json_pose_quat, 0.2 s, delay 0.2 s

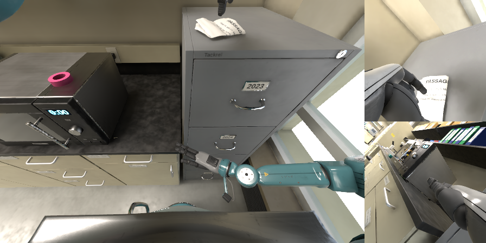R 320 -46 914, 30 48 -82, 44 70 57, 27, tips 55 105 74, 27 143 97, 5 150 106. L 506 -111 1407, 13 -7 -99, -88 45 -15, 40, tips 15 -9 124, 15 -85 126, 7 -43 75. Camera 116 -1 1449, 63 -1 -78, -2 -100 0
{"right": {"position": [0.320, -0.046, 0.914], "rotation": [0.083, 0.264, 0.917, 0.286], "gripper": 0.027, "thumb": [0.055, 0.105, 0.074], "index": [0.027, 0.143, 0.097], "middle": [0.005, 0.150, 0.106]}, "left": {"position": [0.506, -0.111, 1.407], "rotation": [0.037, -0.522, 0.849, -0.066], "gripper": 0.040, "thumb": [0.015, -0.009, 0.124], "index": [0.015, -0.085, 0.126], "middle": [0.007, -0.043, 0.075]}}

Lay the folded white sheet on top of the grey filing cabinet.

{"right": {"position": [0.320, -0.045, 0.914], "middle": [0.005, 0.153, 0.102]}, "left": {"position": [0.502, -0.092, 1.407], "rotation": [0.035, -0.499, 0.863, -0.066], "index": [0.015, -0.084, 0.126], "middle": [0.006, -0.043, 0.074]}}
